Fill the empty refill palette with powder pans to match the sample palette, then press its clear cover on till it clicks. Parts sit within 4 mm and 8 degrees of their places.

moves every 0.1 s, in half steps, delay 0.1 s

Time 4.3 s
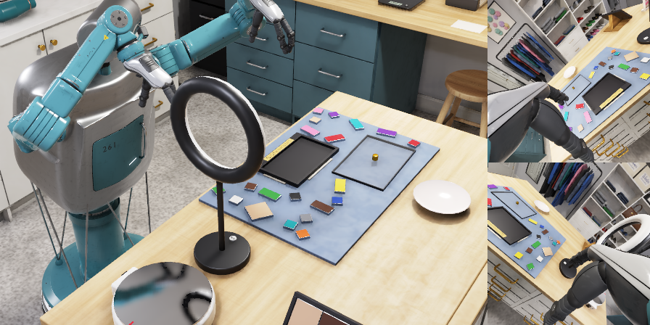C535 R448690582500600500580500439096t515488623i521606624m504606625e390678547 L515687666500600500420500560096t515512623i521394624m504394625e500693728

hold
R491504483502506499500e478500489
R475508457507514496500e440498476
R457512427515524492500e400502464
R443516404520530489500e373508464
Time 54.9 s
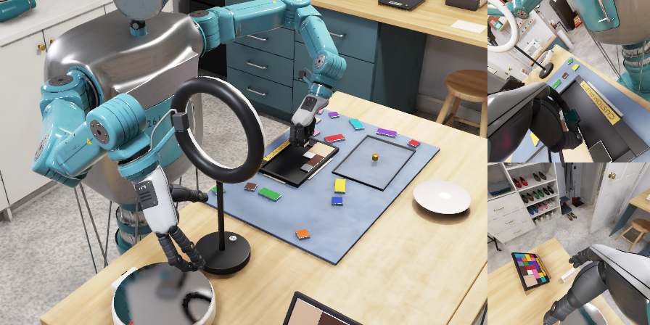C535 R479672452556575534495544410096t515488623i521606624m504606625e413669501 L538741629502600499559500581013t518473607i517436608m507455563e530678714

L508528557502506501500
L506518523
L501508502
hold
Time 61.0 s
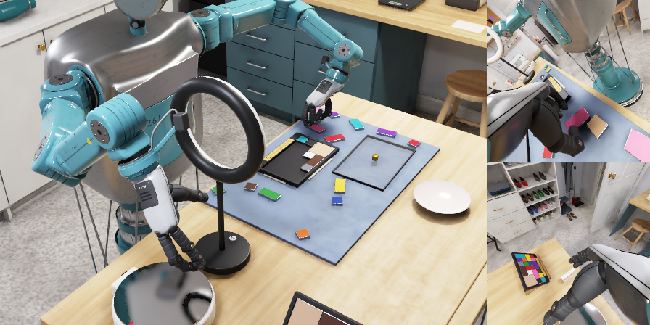C535 R479672452556575534495544410096t515488623i521606624m504606625e413668501 L550746658500600500573500568022t516480606i517429608m507457574e524680721

L499518502500496500500t500497499i500502499m499500500
L499524502t501498500i500499500m500500501
L499522502
L501514498t501496501i501504501
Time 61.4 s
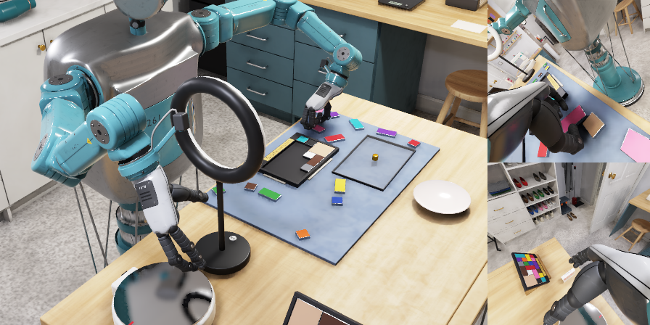C535 R479672452556575534495544410096t515488623i521606624m504606625e413668501 L550750658500600500572500569020t517478606i517430607m506457574e525681721

L501508498t500495500
Li500505500
Lt500497500i500505500
Lt500499500i500505500
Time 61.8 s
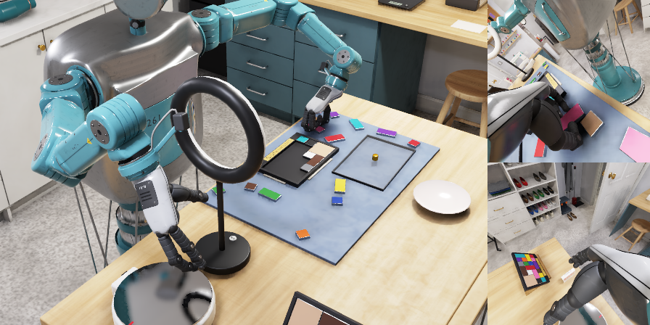C535 R479672452556575534495544410096t515488623i521606624m504606625e413668501 L550752658500600500572500569013t517473607i517434608m507457574e525681721

Lt500502499i500501499
Lt500499499i501503498m500500498
Lm500500497
L500490500t500496499i500503499m500500497
L500478500500502500500t500496499i500504499m500500497
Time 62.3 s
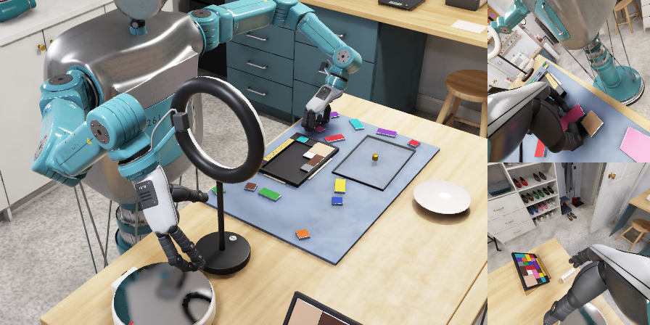C535 R479672452556575534495544410096t515488623i521606624m504606625e413669501 L550751658500600500572500569013t517474606i518436608m507457572e525681721

L497460489501518502500t500495498i500506498m500500497
L490450476505538504500t500495498i501507498m500500497e529484467
L484460462507550504500t500494498i501508497m500500497e544480444
L478478454507556504500e547486433
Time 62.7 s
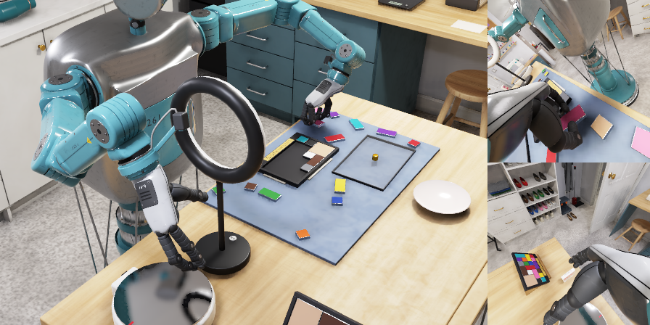C535 R479671452556575534495544410096t515488623i521606624m504606625e413668501 L548743654499600502583500555012t517473607i517435609m507457569e530678715

L477494449509558505500m500500497
L480500448510560503500
L481500451508560502500m500500497
L479500450508558500500
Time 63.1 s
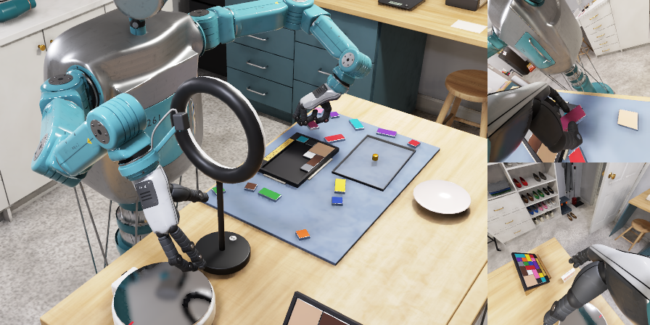C535 R479672452556576534495544410096t515488623i521606624m504606625e413668501 L544741644498600509599500515012t517473607i517435609m507456565e539677698

L479500450509558498500
L477500449509558498500m500499499e521492410
L477502449509558498500e514490410
L479506452507558498500e509494413
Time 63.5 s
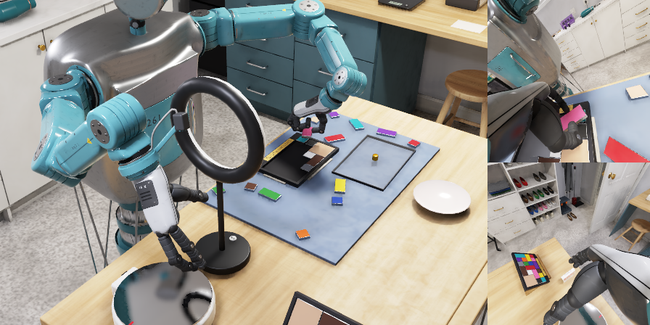C535 R479672452556576534495544410096t515488623i521606624m504606625e413668501 L540741634504599514596500473012t517473607i517435609m507456564e544676679

L484516462507554498500
L490524472505546497500
L494520486503528497500
L497510495501510498500
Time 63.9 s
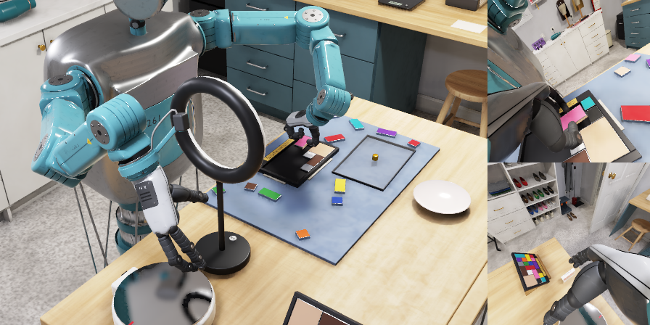C535 R479672452556575534495544410096t515488623i521606624m504606625e413669501 L537745626511598516580501440013t517473607i517436609m507456563e544678666

hold
hold
hold
L499510502
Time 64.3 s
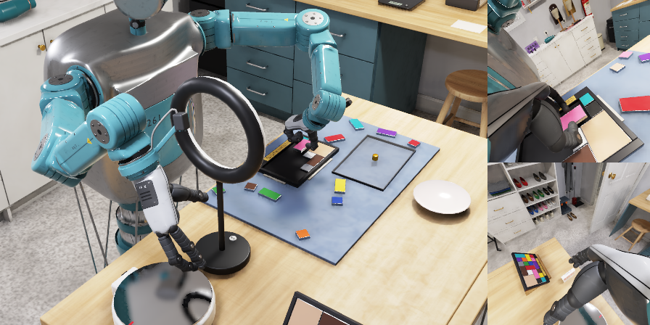C535 R479672452556575534495544410096t515488623i521606624m504606625e413669501 L537746626512598516579500439013t517473607i517436609m507456563e544678666

L498518501502500499500
L499518502
L502510501
L506504502
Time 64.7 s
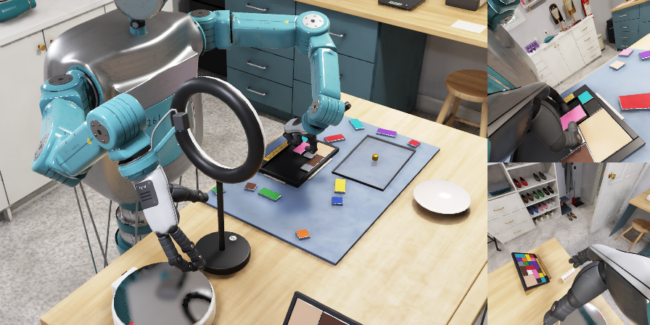C535 R479672452556575534495544410096t515488623i521606624m504606625e413669501 L537749627513598517579501439013t517473607i517436609m507456563e544679665

L510502503t500496498i501506498
L508502502t500498499i500502499
Lt500501500i500499500
L502502501t500502500i500499500
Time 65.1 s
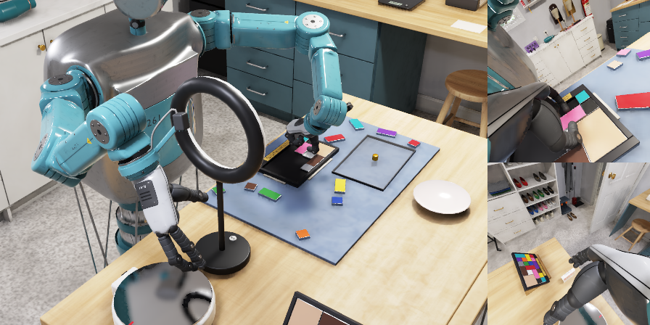C535 R479672452556575534495544410096t515488623i521606624m504606625e413669501 L538749627513598517579501439012t517473607i517435609m507456563e544680666

Lt500503501i500498500
Lt500503500i500497500
Li500496500m500500502
hold
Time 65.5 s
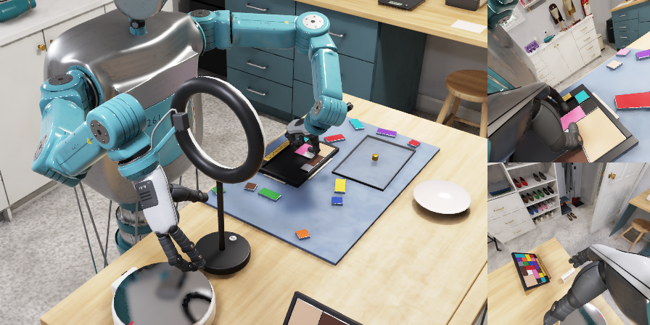C535 R479672452556575534495544410096t515488623i521606624m504606625e413669501 L538749627513598517579500439017t517476607i517432609m507456564e544680666

L500494500t499500500m500501503
L499484502t500499500i500500499m500501503
L486472492498498501500t499502499i499498499m500501505
L465464477495496503500t500502499m500500506
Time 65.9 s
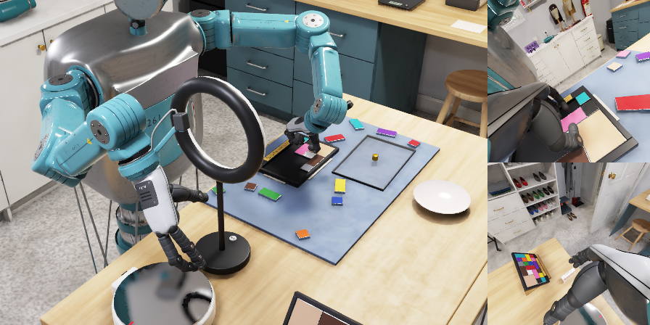C535 R479672452556575534495544410096t515488623i521606624m504606625e413669501 L537746627512598517579500439018t517476607i517430608m507457568e544678666

L438466456492496506500m500500505e498482479
L410478438491494508500m500500504e496488459
L394488427489492507500e493500446
L395496425489492507500e490508441
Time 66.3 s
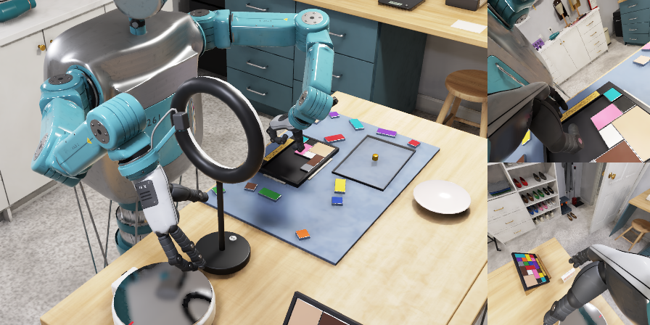C535 R479672452556575534495544410096t515488623i521606624m504606625e413668501 L520741615508599511582500443020t517478606i517428608m507457573e543676659

L396502427489492509500e488512442
L393508431489492509500e483516437
L400516437489494507500e482520440
L417526448489494507500e482526449
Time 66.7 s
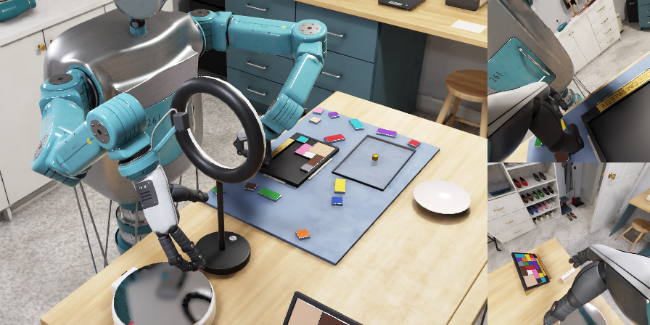C535 R479672452556575534495544410096t515488623i521606624m504606625e413668501 L498742600503600504585500447020t517478606i517428608m507457574e540679645

L445528467492494506500
L477518487
L496508499
hold
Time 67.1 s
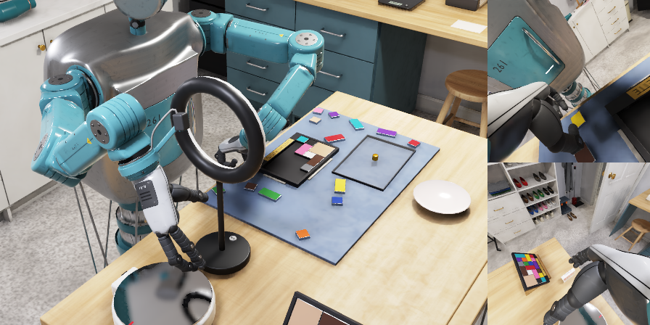C535 R479671452556575534495544410096t515488623i521606624m504606625e413668501 L491746596500600501586500449020t517478606i517428608m507457574e538682642

hold
hold
L502514501
L501524502
L501524502
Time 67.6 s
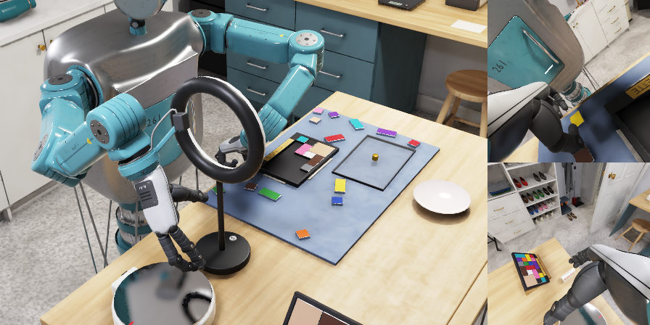C535 R479672452556575534495544410096t515488623i521606624m504606625e413668501 L492748596500600501586500449020t517478606i517428608m507457574e538684642

L502518501t500497500i500503500
L502510499t501495500i501505500
Li501505500
L500502500t500497500i500505500
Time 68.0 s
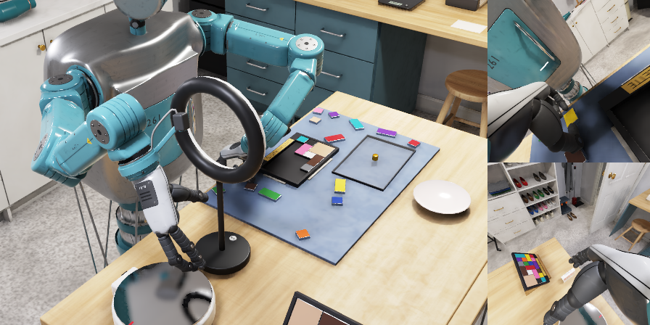C535 R479672452556575534495544410096t515488623i521606624m504606625e413668501 L492751596500600501586500449016t517475606i517432608m507457574e538685642

Lt500498500i501505500
Lt499500500i501505500
Lt499501499i500501499
Lt500498499i500503498m500500498
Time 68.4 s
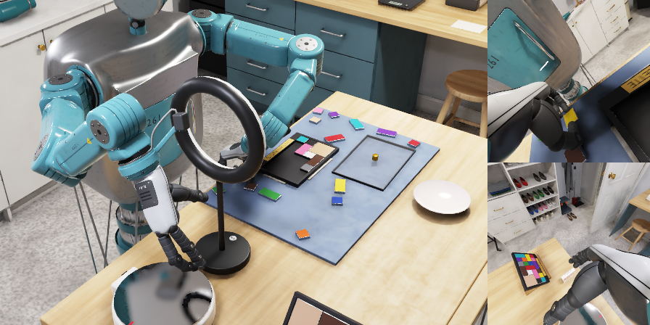C535 R479672452556575534495544410096t515488623i521606624m504606625e413668501 L492751596500600500586500449013t517474607i518436608m507457574e538686642

L502496501i500502498m500500497
L500486500t501496499i501504499m500500497
L509470511501502498500t501496498i501505498m500500497
L529450528499504496500t500495498i501506498m500500497e514460531
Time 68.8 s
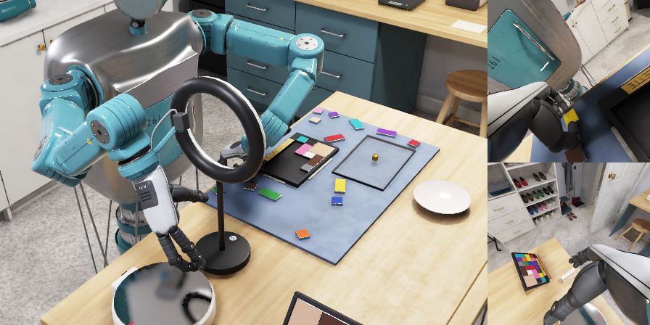C535 R479672452556575534495544410096t515488623i521606624m504606625e413668501 L492749596500600501586500449012t518473607i518435608m507457571e539684643

L555450552500506492500t500495498i501507497m500500497e521454556
L578468573503506490500e522466580
L593488586503506490500i501508497m500500497e520480594
L597496587503506490500e514484594
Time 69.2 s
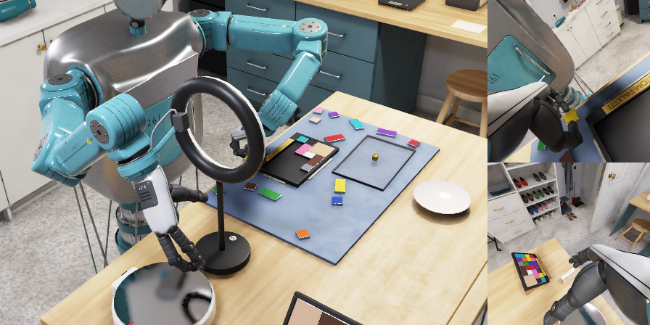C535 R479672452556575534495544410096t515488623i521606624m504606625e413668501 L505741608506600501584495445012t518473607i518435608m507457568e543676659

L596500585503508488500e507490588
L596504583503508488500m500499497e502492586
L585514578502506488500e497498572
L567526564501506490500
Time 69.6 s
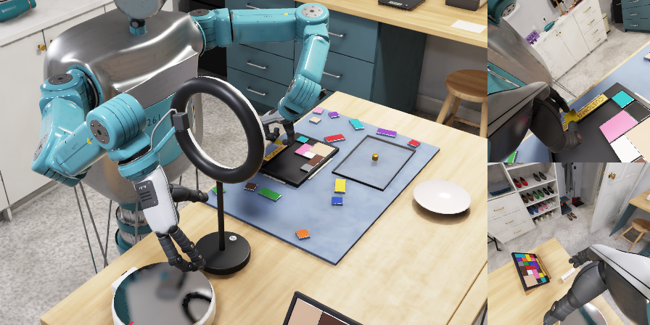C535 R479672452556575534495544410096t515488623i521606624m504606625e413668501 L526742626513599501580490442012t518473607i517435608m507456564e544675677

L544528542502506492500
L522518517
L508508502
hold
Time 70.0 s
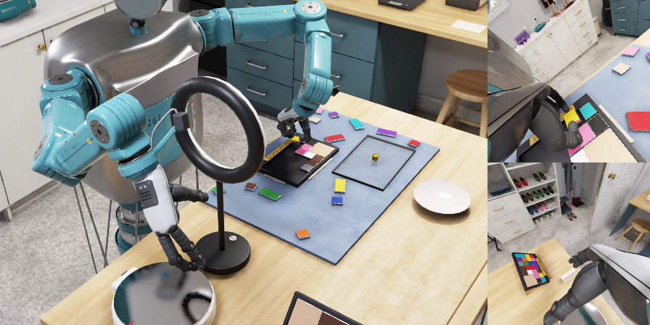C535 R479672452556575534495544410096t515488623i521606624m504606625e413668501 L534746633517599501578487439012t518473607i517435608m507456563e543676681

L500500500
hold
hold
L501508498506498493500
L501516498510498488500
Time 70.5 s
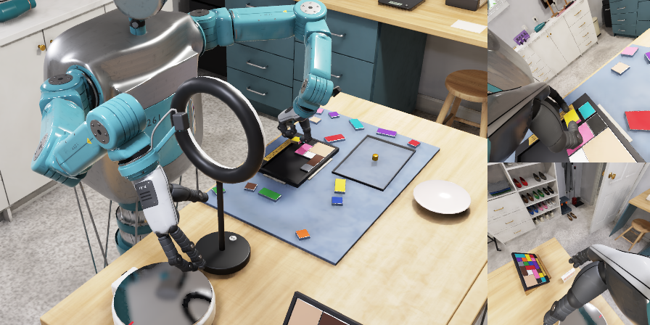C535 R479672452556575534495544410096t515488623i521606624m504606625e413668501 L534746633517598502578487439012t518473607i517435608m507456563e543676681

L501514502509500492500
L502508507504500499500
L505504506509500511500
L504504501517500522500t499496498i501506498m500499500
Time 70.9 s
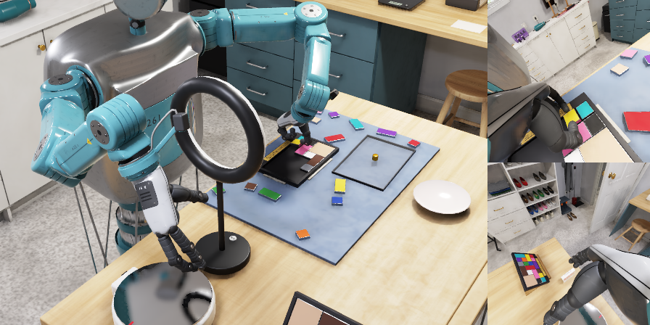C535 R479672452556575534495544410096t515488623i521606624m504606625e413668501 L534749634521597508578488439012t518473607i517435608m507456563e544678678

L503504497514500517500t500499499i500502499m500499500
L501504498t500501500i500499500m500501500
Lt500502500m500501500
Lt500503500i500498500
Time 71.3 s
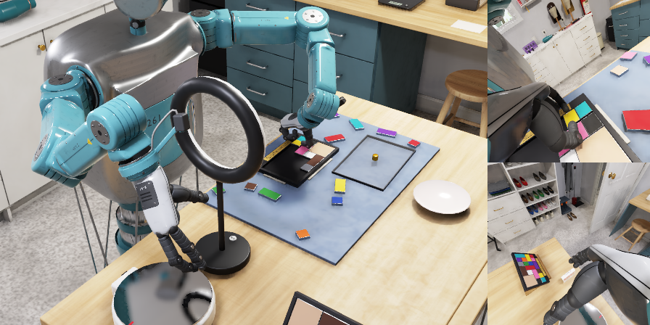C535 R479672452556575534495544410096t515488623i521606624m504606625e413668501 L534749634512598515579500438013t518473607i517435608m507456563e544679674

Li500497500
Lt500501500
Li499497500
L500494500
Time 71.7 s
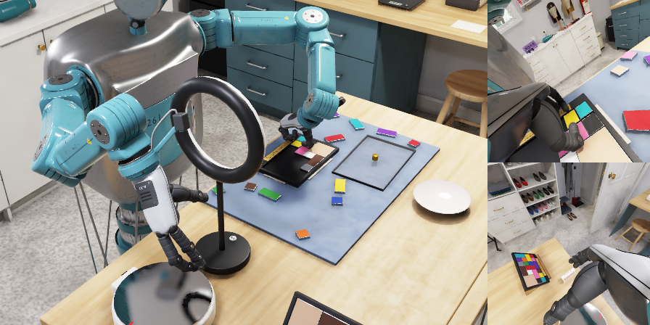C535 R479672452556575534495544410096t515488623i521606624m504606625e413668501 L534749634512598515579500438017t518476607i517432608m507456563e544679674

L498484499i499498500
L507474511498490501500t499503500i499496500m500500504
L522466530494472505500t499502500i500497500m500500506e495480553
L544468557492456506500m500500507
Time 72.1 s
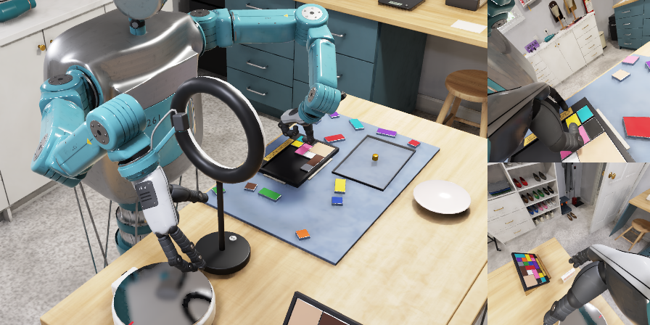C535 R479672452556575534495544410096t515488623i521606624m504606625e413668501 L536744637510599514584500446020t517478607i517428608m507456566e544677679

L562478579490448505500t500500499m499500506
L575490593491444503500m499500505
L577496600491444503500
L574502601491444502500m500500502e466504578
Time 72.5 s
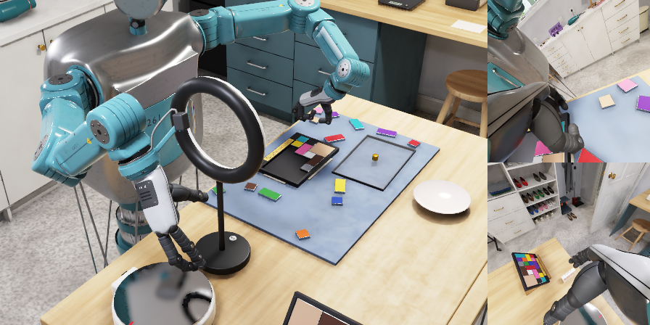C535 R479672452556575534495544410096t515488623i521606624m504606625e413668501 L550741655501600509598500483020t517478606i517428608m506456573e538677700

L566504599490444499500e468500566
L557512588490446499500
L547522573490452499500
L534524548494464498500
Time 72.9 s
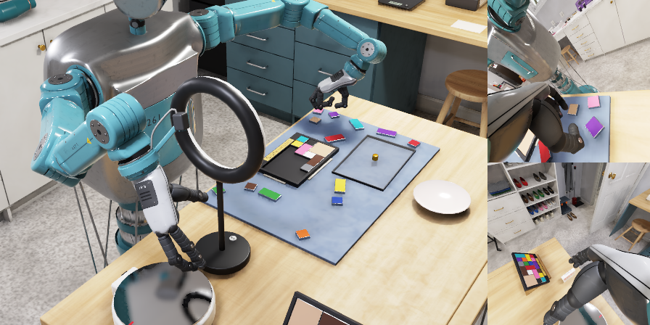C535 R479672452556575534495544410096t515488623i521606624m504606625e413668501 L562744674499600501598501522020t517478606i517428608m506456574e532679711

L515516519499482498500
hold
L501502498
hold
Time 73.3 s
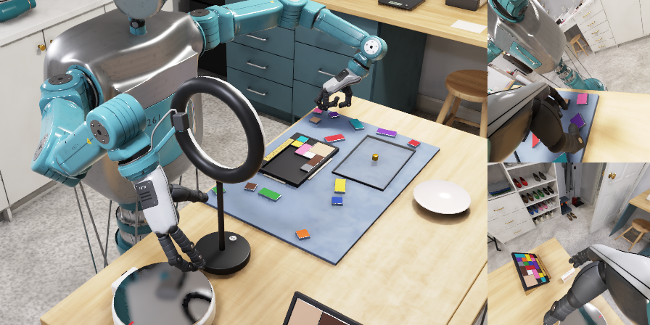C535 R479672452556575534495544410096t515488623i521606624m504606625e413668501 L565746676500600500596500529020t517478606i517428608m506456574e531679713

hold
hold
L500512500
L501522502
L501524502
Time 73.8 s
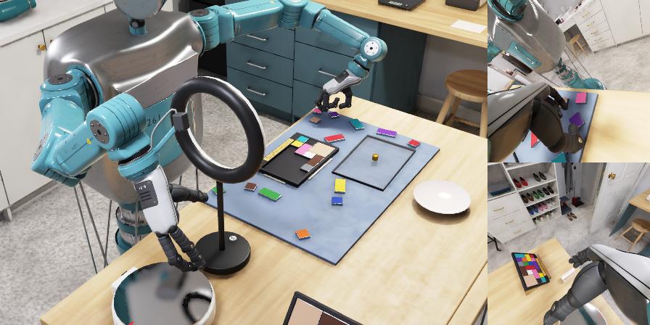C535 R479672452556575534495544410096t515488623i521606624m504606625e413668501 L565748676500600500596500529020t517478606i517428608m506456574e532679712

L502518501t500497500i500503499
L502512501t500495500i500506499
L502506501
Li501505500
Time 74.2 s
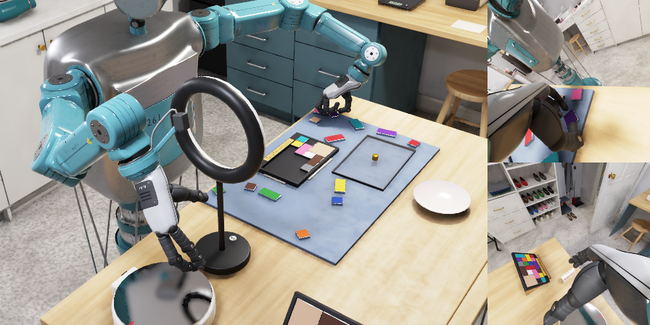C535 R479672452556575534495544410096t515488623i521606624m504606625e413668501 L565751676500600500596500529014t517474606i517433607m506456574e532681711

L500502500i500505500
Lt500499500
Lt500502500i500501500
Lt500499499i500502499m500500499
L500496500t500496498i501504498m500500497
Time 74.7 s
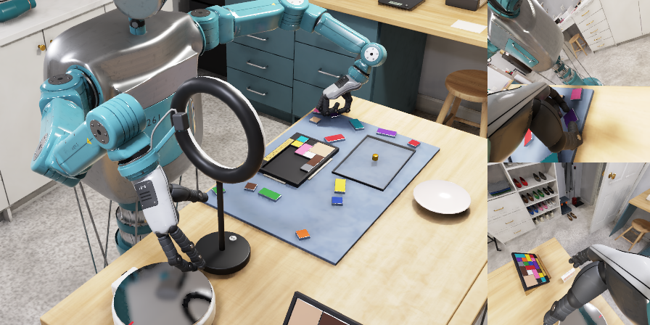C535 R479672452556575534495544410096t515488623i521606624m504606625e413668501 L565751676500600500596500529013t517474606i518435608m506456574e532681711

L501486498
L496468484500496500500t500495499i501507498m500500497
L487450459502488501500t500495498m500500497
L474452426504480501500i501507497m500500497
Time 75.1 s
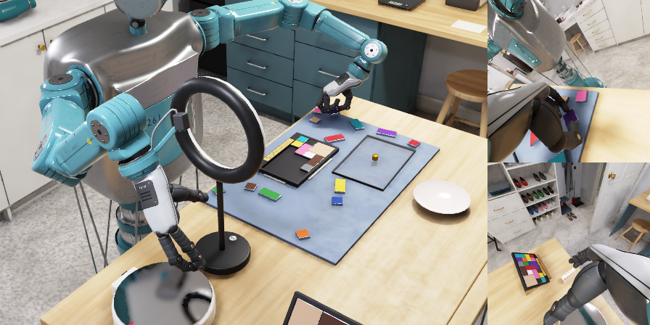C535 R479672452556575534495544410096t515488623i521606624m504606625e413668501 L565747674500600500595500531012t517473607i518435608m506456570e532680712

L462470395503476503500m500500497
L454488380503476503500e516490474
L452498375503474503500m500500497e521490465
L451498377503474503500e523492457
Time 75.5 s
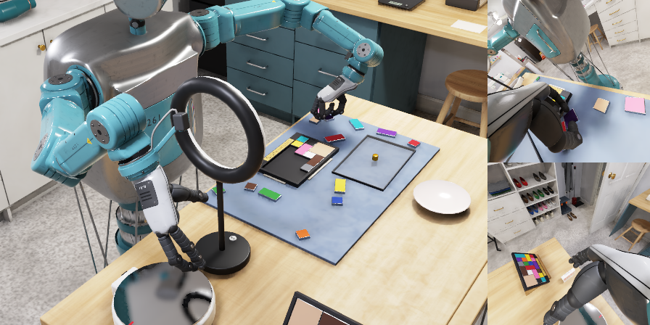C535 R479672452556575534495544410096t515488623i521606624m504606625e413668501 L555741649498600504587500549012t517473607i518435608m506456567e535677707

L452498381503474503500m500500497
L453498384503474503500
L451500385501474504500
L449504383501474504500m500499499e520494439
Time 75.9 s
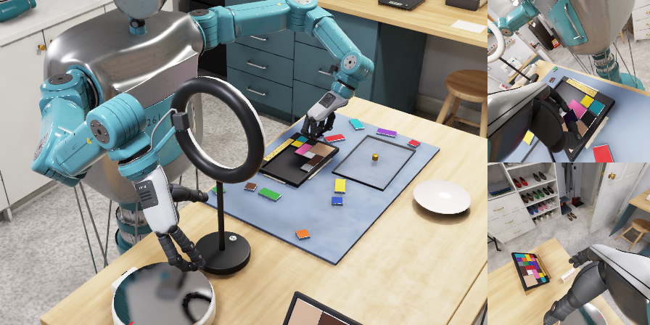C535 R479672452556575534495544410096t515488623i521606624m504606625e413668501 L545740625495600507577500564012t517473607i518435608m506456564e540677696

L450510381501474502500e522496427
L455516391501476502500e517498428
L464526412501476504500
L477524443501482502500
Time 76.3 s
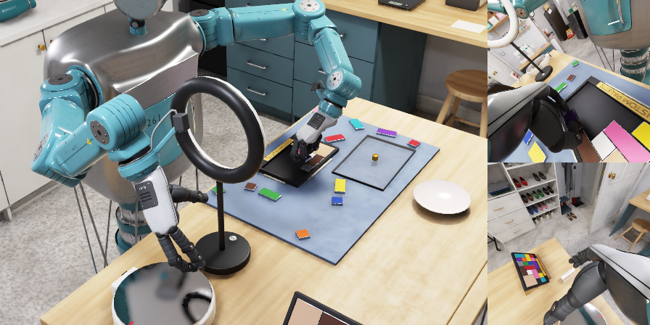C535 R479672452556575534495544410096t515488623i521606624m504606625e413668501 L535743602491599508564500577013t517473607i518435608m506455563e543676682

L489518474
L498508491498498499500
hold
hold
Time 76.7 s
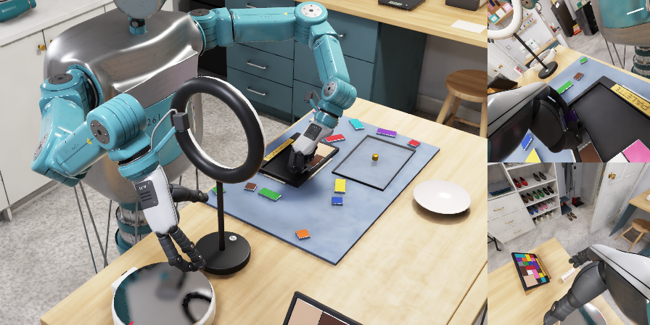C535 R479672452556575534495544410096t515488623i521606624m504606625e413668501 L534746599490599507561500579013t517473607i518435608m506455563e544678679

hold
L498510501497498497500
L498518501493496494500
L503518503495498494500
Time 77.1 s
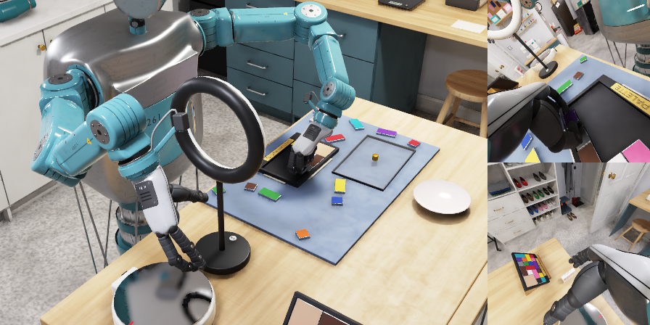C535 R479672452556575534495544410096t515488623i521606624m504606625e413668501 L534748599492600505560501580013t517473607i518435608m506455563e543678680

L508510502t500496498i501505498
L508506500t500499499i500502499
Lt500501500i500499500
L500502500t500502500
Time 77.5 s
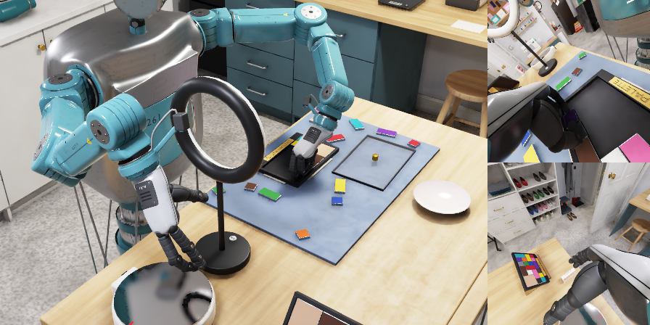C535 R479672452556575534495544410096t515488623i521606624m504606625e413668501 L535749599493600504560501580013t518473607i517435608m506455563e543679681

Lt500503500i500498500
Lt500502500i500497500m500501503
Lm500500506
Lt500499500m500500506
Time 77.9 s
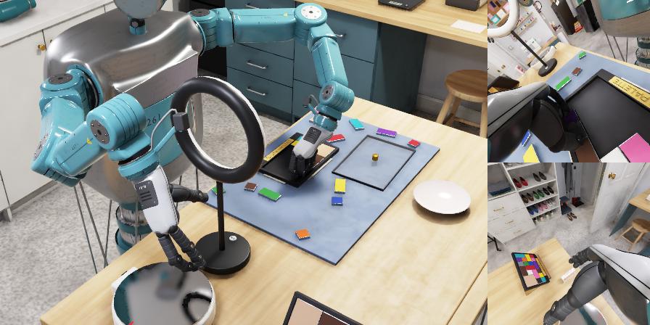C535 R479672452556575534495544410096t515488623i521606624m504606625e413668501 L535749599494600504560501580016t518476607i517432608m506456566e543679681

L500494500m500500506
L498482499m500501505
L507470512498490499500t499503500i499497500m500501504
L523462534499472498500m500500503e489472557
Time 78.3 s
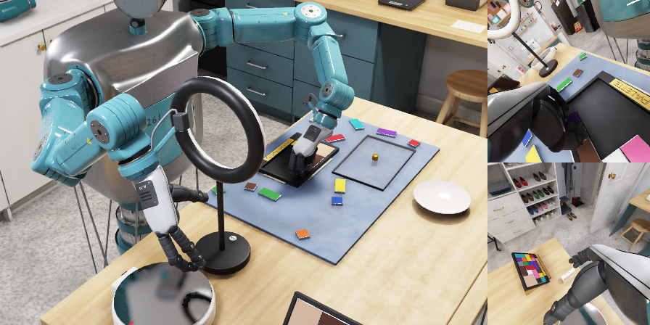C535 R479672452556575534495544410096t515488623i521606624m504606625e413668501 L535746600494600504558501581016t517475607i517431608m506457573e543678683

L542466563499456498500e478472587
L555478587499448498500
L562490602499444496500
L560496606499444496500
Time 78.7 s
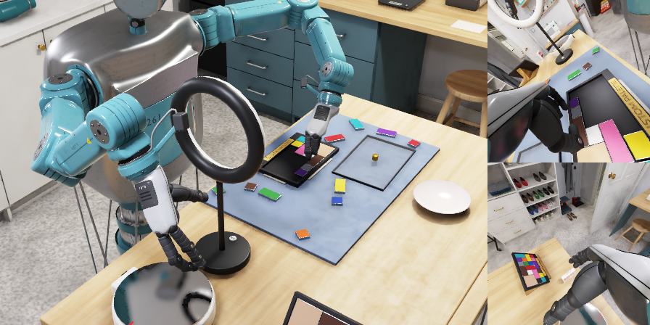C535 R479672452556575534495544410096t515488623i521606624m504606625e413668501 L546741617496600501526501597020t517478607i517429608m506456574e536675704

L561500604501444496500
L564506600501444496500
L557518588501446496500
L545528572501450496500
